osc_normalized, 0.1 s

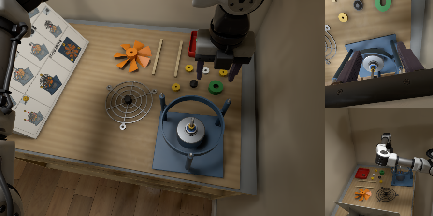R 569 -354 189, -1 0 -100, -11 -99 0, 66. Base. Camera 274 -255 605, 44 7 -90, 2 -100 -6

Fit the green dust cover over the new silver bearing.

[0.104, -0.062, -0.127, 0.000, 0.000, 0.000, -0.20, 0.000, 0.000, 0.000]
